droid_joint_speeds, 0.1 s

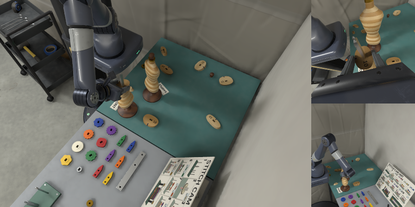R joints 57 43 93 24 92 21, 295 -192 212, -2 79 -61, 100 3 0, 52. Torso joints 590. Base. Camera 727 -592 986, -28 44 -85, 84 55 1

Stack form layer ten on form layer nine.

[0.00, 0.13, -0.01, 0.00, -0.12, -0.05, 0.58, 0.000, 0.000, 0.000, 0.00]
